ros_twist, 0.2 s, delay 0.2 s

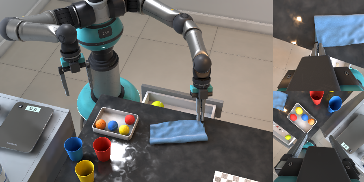R 424 -247 941, 19 -2 -98, -14 -99 0, 80. L 636 164 766, 37 -18 -91, -36 -93 4, 4. Camera 1386 -457 1923, -63 29 -72, 45 89 -3

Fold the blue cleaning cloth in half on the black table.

right_twist: {linear: {x: 0.000, y: 0.000, z: 0.000}, angular: {x: 0.00, y: 0.00, z: 0.00}}
right_gripper: {position: 0.080}
left_twist: {linear: {x: 0.030, y: -0.013, z: 0.011}, angular: {x: 0.00, y: 0.00, z: 0.00}}
left_gripper: {position: 0.000}
